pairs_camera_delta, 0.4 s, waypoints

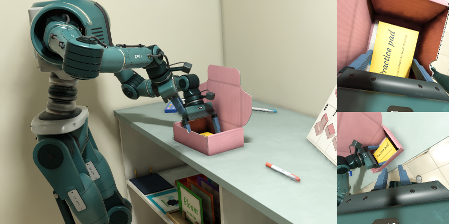R 37 -19 1481, 43 67 60, 12 62 -78, 30. L 132 93 1672, 28 95 -11, -86 20 -46, 104. Base. Camera 1338, -8 -96 -25

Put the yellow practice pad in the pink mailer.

R: position x=+0 y=+0 z=+0 | L: position x=+0 y=+0 z=+0 rotation rx=+0.0 ry=+0.0 rz=-0.1 grip=+6 | base forward=+0 left=+0 turn_left=+0.0
